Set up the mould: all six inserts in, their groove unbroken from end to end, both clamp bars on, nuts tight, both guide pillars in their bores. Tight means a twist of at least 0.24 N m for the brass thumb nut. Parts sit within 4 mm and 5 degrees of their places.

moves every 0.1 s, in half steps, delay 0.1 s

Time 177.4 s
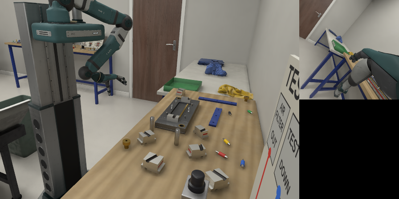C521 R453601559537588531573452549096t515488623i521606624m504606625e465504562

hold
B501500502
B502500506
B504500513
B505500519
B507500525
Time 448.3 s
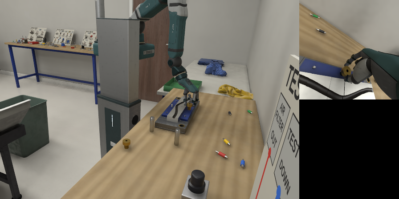C521 R558601505500600500568500427012t506527624i523564625m507545570e529461530

Rt510510498
Rt506500499i497500499
Rt504498499i499503499
Rt503496500i499504500
Rt498497500i501503500
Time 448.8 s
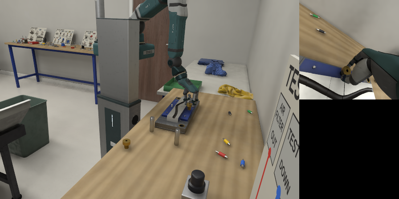C521 R558601505500600500568500427017t516524624i515568625m507545570e529461530

Rt490499500i508501500
Rt484504500i515496500
Rt483508500i517492500
Rt489509500i510492500
Rt498510500i501491499
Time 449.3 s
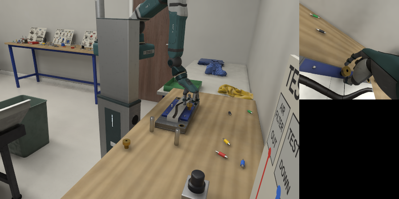C521 R558601505500600500568500427016t502524625i529567626m507545570e529461530

Rt506511499i495490498
Rt508510499i494490498
Rt509506499i495493498
Rt509505500i494494498
Rt510504499i494495497
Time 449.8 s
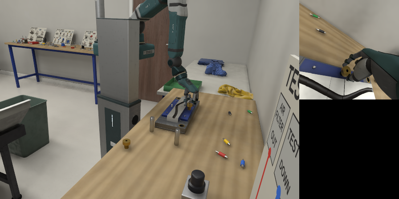C521 R558601505500600500568500427005t499533624i531560626m507545570e529461530

Rt512504499i493495497
Rt513505498i492494497
R498500501t513506498i492494497
Rt512508498i492493498
Rt511509498
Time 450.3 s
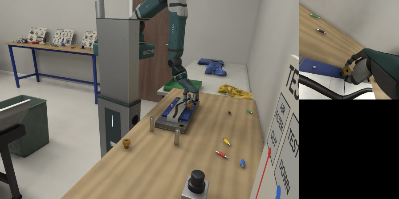C521 R558601505500600500568500427013t508527624i522565625m507545570e529461530

hold
Rt504499500i498501500
Rt503496500i499504500
Rt501496500
Rt495497500i505502500
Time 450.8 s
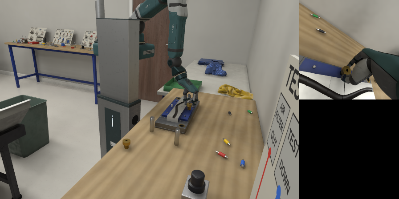C521 R558601505500600500568500427018t516524624i515569626m507545570e529461530

Rt486502500i512498500
Rt482506500i516493500
Rt486509499i513491499
Rt495509499i506491499
Rt503510499i498491498
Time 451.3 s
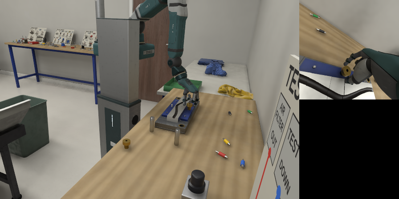C521 R558601505500600500568500427013t499527624i531565626m507545570e529461530

Rt507510500i494490498
Rt508506500i494492498
Rt508505500i494493498
Rt509505500i494494498
Rt510505499i493494497
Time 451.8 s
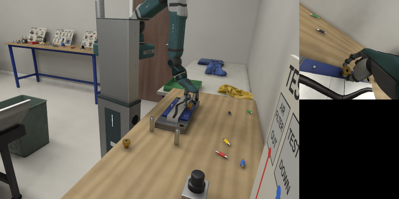C521 R558601505500600500568500427006t500532624i530561625m507545570e529461530

Rt511505498i492494497
Rt513505498i492494497
Rt513506498i492493497
Rt512508498i493492497
Rt510510498i496491498
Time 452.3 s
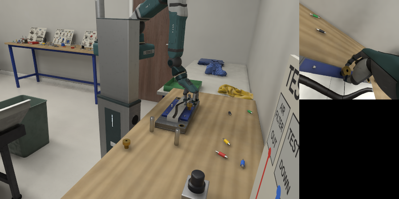C521 R558601505500600500568500427014t509526624i520566625m507545570e529461530

Rt505500500i497500500
Rt503497500i499503500
Rt502496500i499504500
Rt497497500i503502500
Rt489500500i510500500
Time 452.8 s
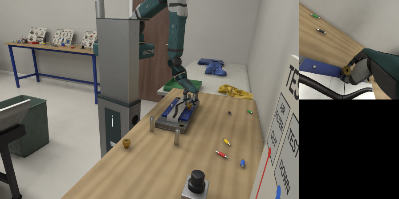C521 R558601505500600500568500427019t517523624i515570625m507545570e529461530

R500500500t483505500i516495500
Rt483508500i515492500
Rt490509499i508491499
Rt500510499i500491499
Rt507510499i495490498
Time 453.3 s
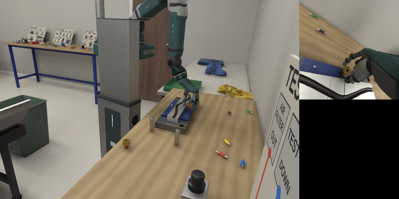C521 R558601505500600500568500427011t497528625i533563625m507545570e529461530

Rt508509499i494491498
Rt508505500i494493498
Rt509505500
Rt510504499i494494497
Rt512504499i493494497
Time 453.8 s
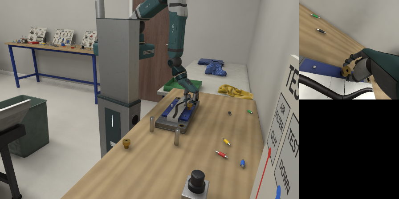C521 R558601505500600500568500427007t501531624i529561626m507545570e529461530

Rt513505498i492494497
Rt513506498i491494497
Rt512508498i492492497
Rt510509498i494491498
Rt508510498
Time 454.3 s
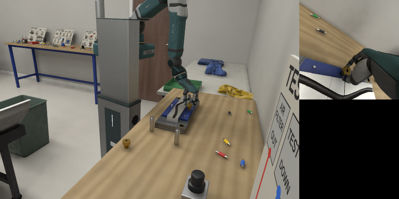C521 R558601505500600500568500427015t512526624i517567625m507545570e529461530

Rt504498500i498501500
Rt502496500i499504500
Rt500496499i501504499
Rt493498500i507501500
Rt485503500i514497500
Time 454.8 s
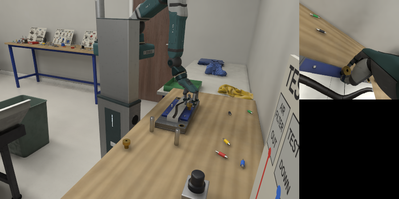C521 R558601505500600500568500427020t516522624i515570625m507545570e529461530

Rt482507500i517493500
Rt487509500i511492500
Rt496509500i503491499
Rt504510499i496490498
Rt508510499i494490498
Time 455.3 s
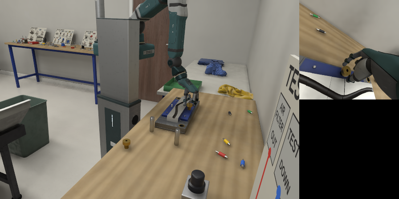C521 R558601505500600500568500427007t498531624i532561625m507545570e529461530

Rt509506500i495492498
Ri495493498
Rt508505500
hold
Rt508505499i495493497
Rt509506499i495494497
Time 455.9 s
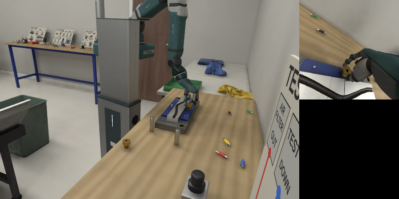C521 R558601505500600500568500427007t500531624i530561626m507545570e529461530

Rt509506499i495494497
Rt509506499
Ri496493498
Rt501499500i499500500
Rt499497500i502503500
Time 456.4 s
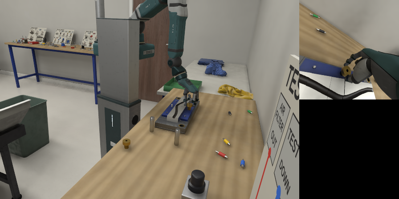C521 R558601505500600500568500427010t504529624i527564625m507545570e529461530

Rt498497500
Rt497499500i503501500
Rt496501500i504498500
Rt495503500i505497500
Rt496504500i504496500
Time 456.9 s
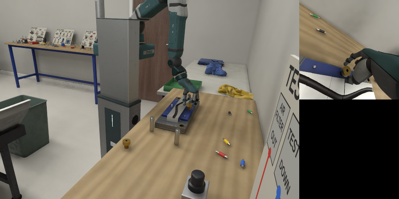C521 R558601505500600500568500427014t500526624i530566626m507545570e529461530

Rt499505500i500495499
Rt504508500i496493499
Rt508510500i494491498
Rt509506500i495492498
hold
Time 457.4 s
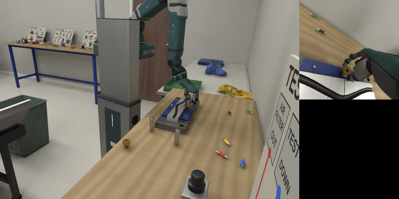C521 R558601505500600500568500427004t499533624i531560625m507545570e529461530

Ri496493498
hold
hold
Rt507505500
Ri495494498
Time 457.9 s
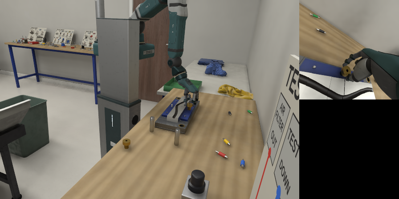C521 R558601505500600500568500427005t500532624i531560625m507545570e529461530

hold
hold
Rt506508499i497492498
Rt502505499i499495498
Rt498499499i502500499
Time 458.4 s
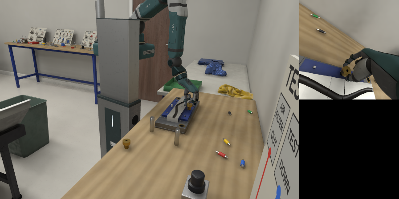C521 R558601505500600500568500427007t501531624i529561626m507545570e529461530

Rt497497500i504502500
Rt500495500i500504500
Rt506493500i494507500
Rt513493500i488507500
Rt515494500i486505500
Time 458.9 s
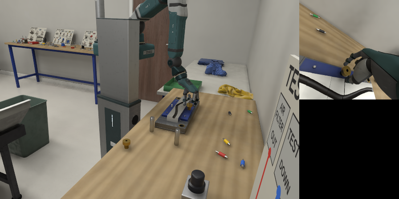C521 R558601505500600500568500427015t502526624i527567625m507545570e529461530

Rt499501500i501499500
Rt502500500i497501500m500499503
Rt504500500i497502500m500499505
Rt507505500i493502500
Ri496497500
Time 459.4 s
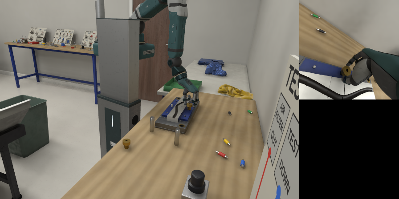C521 R558601505500600500568500427019t513523624i518571625m507543573e529461530

hold
Rt501499500i500495500
Rt501502500i500498500
Rt501507499i501494499m500500499
R500502500t501512498i501491498m500500497
Rt501513497i501490497
Rt501513497i501489497m500500497
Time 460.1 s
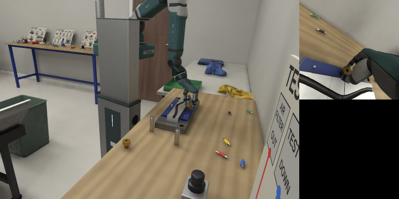C521 R557601505500600500568500427015t515526625i515568626m507544573e529461530

Rm500500497
Rt502512497m500500497
Rm500500497
hold
Rm500500497
hold
Rm500500497
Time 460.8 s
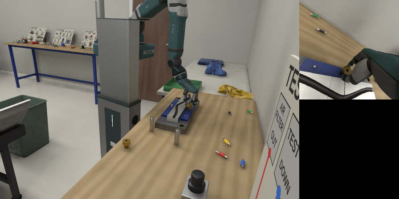C521 R558601505500600500568500427014t514526624i515567625m507544567e529461530

hold
hold
Rm500501498
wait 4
Rt501508498i501492498m500500501
Rt500498500i500502500m500500502
Rt499495500i501505500m500500503
R500500500t494497500i506504500
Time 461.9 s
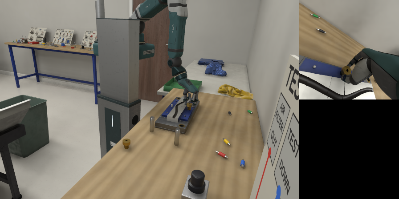C521 R558601505500600500568500427017t514524624i515569625m507545564e529461530

Rt488501500i512499500m500500502
Rt484507500i516494500m500500502
Rt486509500i513492500
Rt495510500i505491500m500500502
Rt504511500i497489499
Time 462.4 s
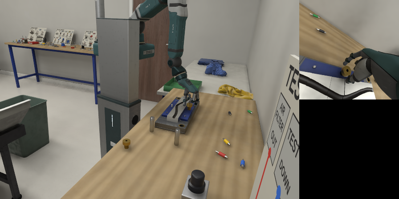C521 R558601505500600500568500427011t496528625i533565625m507545567e529461530

Rt510513499i493488497
Rt511507500i494491497
Ri494492497
Rt511506499i494493497m500500501
Rt512506499i493493497
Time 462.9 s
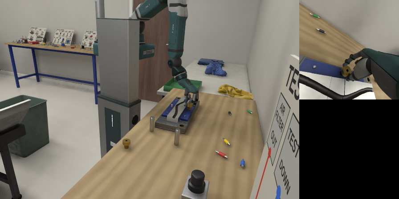C521 R558602505500600500568500427005t499532625i530561625m507545568e529461530

Rt513507498i492493497
Rt514508498i492492497
Rt514509497i492491496
Rt513511497i493490497
Rt511512497
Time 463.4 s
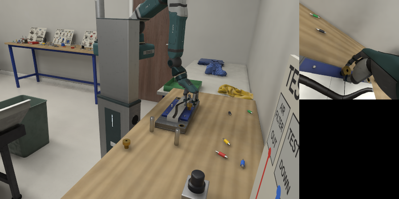C521 R558602505500600500568500427014t509527625i519566626m507545569e529461530

Rt506500500i497501500
Rt504497500i499504500
Rt503496500i500505500
Rt498497500i502503500
Rt490500500i509500500
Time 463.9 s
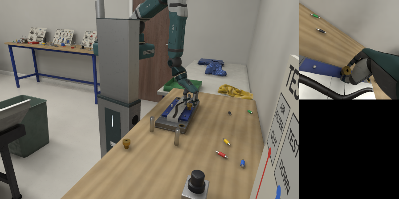C521 R558601505500600500568500427020t516523625i515571626m507545569e529461530

Rt483505500i515495500
Rt483509499i516492499
Rt490510499i509491499
Rt500511500i501490499
Rt508512500i495489498
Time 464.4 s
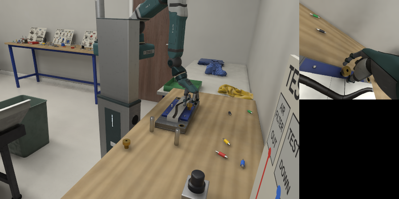C521 R558601505500600500568500427008t496531624i533563625m507545569e529461530

Rt510511499i493489497
Rt510507500i494492498
Rt511506499i494492497
Rt511506499i493493497
Rt513507499i493493497
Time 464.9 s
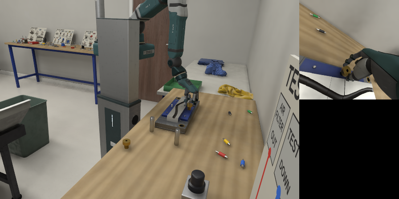C521 R558601505500600500568500427006t500532625i529561625m507545569e529461530

Rt513507498i492493497
Rt514509498i492492497
Rt514510497i493491497
Rt512512497i495490497
Rt510513496
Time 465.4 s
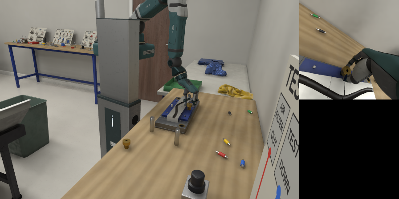C521 R558602505500600500568500427014t510526625i517566626m507545569e529461530

Rt505499500i499503500
Rt503496500i499505500
Rt501496500i500505500
Rt494498500i506502500
Rt486503500i514497500
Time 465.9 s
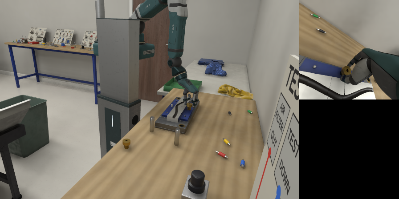C521 R558601505500600500568500427021t515522625i515572626m507545569e529461530

Rt482508500i517493500
Rt486510499i512491499
Rt496510499i504491499
Rt505511499i496489498
Rt510512499i493488497
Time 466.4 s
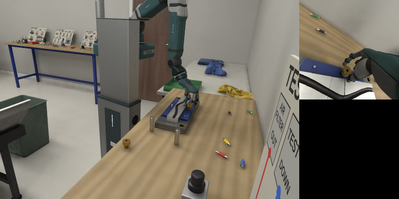C521 R558601505500600500568500427006t497532624i532561625m507545569e529461530

Rt510507500i494492498
Rt510506500
Rt511506499i494493497
Rt512506499i493493497
Rt513507498i492493497
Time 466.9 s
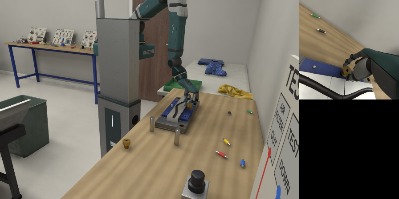C521 R558601505500600500568500427007t501532624i528562625m507545569e529461530

Rt514508498i492492497
Rt514510497i493491497
Rt513511497i494490497
Rt511513497
Rt505500500i497502500
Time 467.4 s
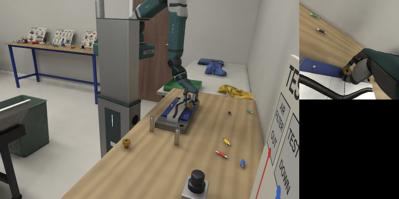C521 R558602505500600500568500427015t512526625i516566626m507545569e529461530

Rt504497500i499505500
Rt502496500i499505500
Rt497497500i503503500
Rt489501500i511499500
Rt483506500i517494500
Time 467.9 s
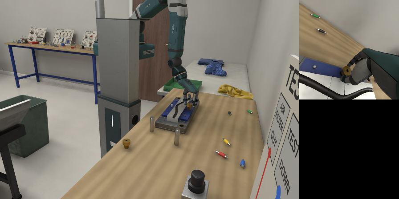C521 R558601505500600500568500427021t513522625i516572626m507545569e529461530

Rt484509499i516491499
Rt492510499i507491499
Rt502511499i498490498
Rt508512500i493489498
Rt511508500i494491498
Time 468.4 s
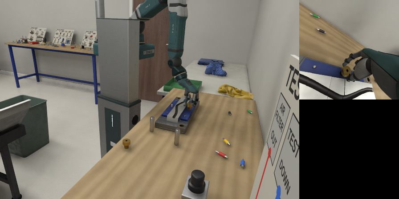C521 R558601505500600500568500427004t498533624i531560625m507545569e529461530

hold
Rt510506499i494493497
Rt511506499i493493497
Rt512506499i492493497
Rt513508498i492493497
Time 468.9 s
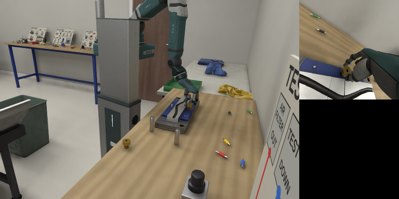C521 R558601505500600500568500427008t501531625i527562625m507545569e529461530

Rt514509497i492492497
Rt513511497i493491497
Rt512512497
Rt506500500i497501500
R500500500t504498499i499503500
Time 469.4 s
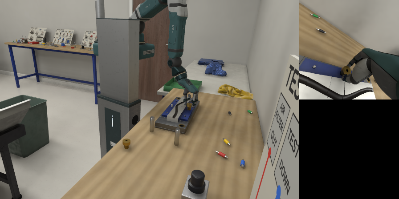C521 R558601505500600500568500427015t513526625i515567625m507545569e529461530

Rt503496499i499505500
Rt500497500i501504500
Rt492499500i508501500
Rt484504500i515496500
Rt482509500i516492500
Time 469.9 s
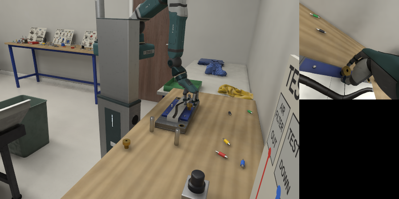C521 R558602505500600500568500427021t511522625i520571626m507545569e529461530

Rt488510500i510491500
Rt498511500i502491499
Rt507512499i495489497
Rt510512499i493488496
Rt510507500i494492498
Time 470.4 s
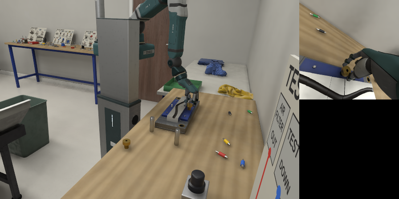C521 R558602505500600500568500427003t498534625i531560625m507545569e529461530

Rt511506500
Rt512505499i494493497
Rt512506499i493493497
Rt513507498i492493497
Rt513509498i492492497
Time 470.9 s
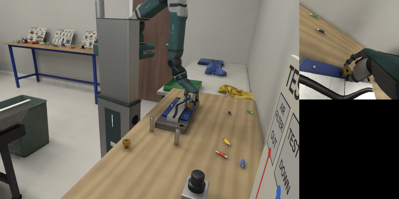C521 R558602505500600500568500427009t502530625i525563626m507545569e529461530

Rt514510497i493491497
Rt513512497i495490497
hold
Rt505500500i498502500
Rt504497499i499505500
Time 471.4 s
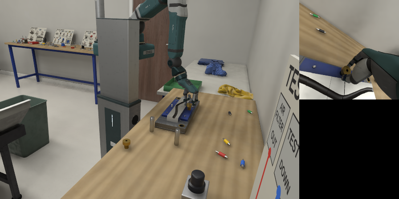C521 R557602505500600500568500427015t513525625i515566626m507545569e529461530

Rt502496499i499505499
Rt496498499i505503499
Rt486502500i512499500
Rt482507500i517494500
Rt484509500i514492500
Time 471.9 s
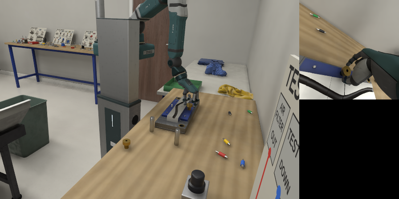C521 R558602505500600500568500427020t506523625i523571625m507545569e529461530

Rt494510500i506491500
Rt504511500i497489499
Rt510513499i493487497
Rt511507500i494491497
Ri494492497
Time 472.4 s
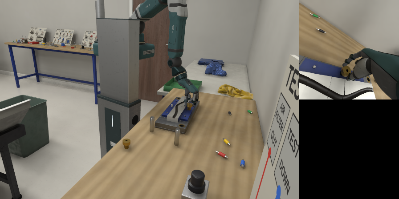C521 R558602505500600500568500427003t498534624i531560625m507545569e529461530

Rt511505499i494493497
Rt512506499i493493497
Rt513507498i493493497
Rt513508498i492493497
Rt513509497i492492497
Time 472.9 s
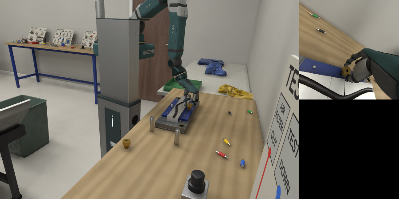C521 R558602505500600500568500427010t504529625i524564626m507545569e529461530

Rt513511497i493491497
Rt511512497
Rt506500500i497501500
Rt504498500i499504500
Rt503496500i499505500
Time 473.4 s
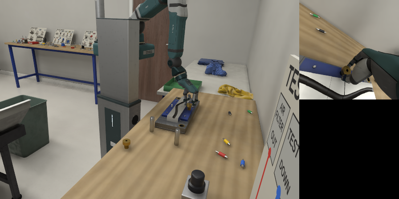C521 R558602505500600500568500427017t514525625i515568626m507545569e529461530

R500500500t498497500i502504500
Rt489500500i509501500
Rt483505500i516495500
Rt483509499i516491500
Rt490510499i509491499
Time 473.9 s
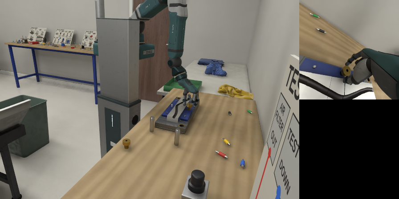C521 R558602505500600500568500427018t502524625i527569626m507545569e529461530

Rt500511500i500490499
Rt508512500i494489498
Rt510511499i493489497
Rt510506500i494492497
Rt511505500
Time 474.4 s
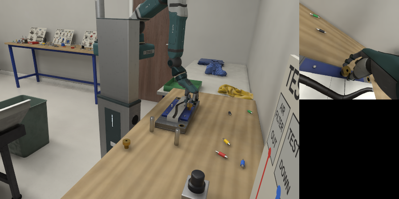C521 R558602505500600500568500427003t498534624i530560625m507545569e529461530

Rt512505499i494493497
Rt512506499i493493497
Rt513507498i492493497
Rt513508498i492492497
Rt513510497i493491497
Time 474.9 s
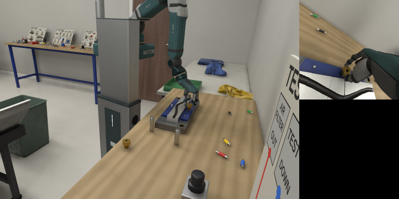C521 R558602505500600500568500427012t505528625i523565626m507545569e529461530

Rt512512497i495490497
hold
Rt504499499i498503500
Rt503496499i499505500
Rt501496500i500505500
